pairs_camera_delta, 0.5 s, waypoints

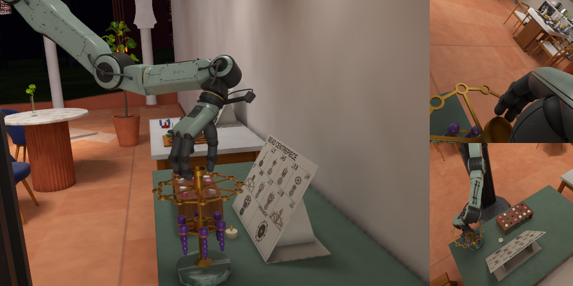R -42 65 1034, 5 97 24, -76 19 -63, 55, tips 19 19 149, 30 93 150, 8 93 150, -13 49 80. Camera 594, -5 -97 -23

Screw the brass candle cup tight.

position x=-1 y=+0 z=+1 rotation rx=-1.6 ry=-37.8 rz=-9.3 grip=-1 thumb thumb_x=+0 thumb_y=+0 thumb_z=+0 index index_x=+0 index_y=+0 index_z=+0 middle middle_x=+0 middle_y=+0 middle_z=+0 ring ring_x=+0 ring_y=+0 ring_z=+0
